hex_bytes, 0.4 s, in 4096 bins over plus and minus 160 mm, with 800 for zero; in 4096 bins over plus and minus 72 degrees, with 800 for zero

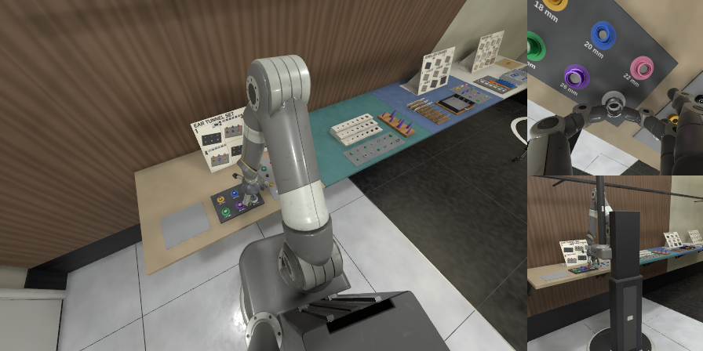R -52 825 445, 1 100 1, 47 -2 88, 20, tips 0 -24 158, 30 95 176, 0 19 160, -30 95 176. Base. Camera 870, 0 82 57, 100 0 0

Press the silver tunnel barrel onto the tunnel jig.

7FF7F489B800800800F7D80081A8008008008008007DA7F3800800800800800800
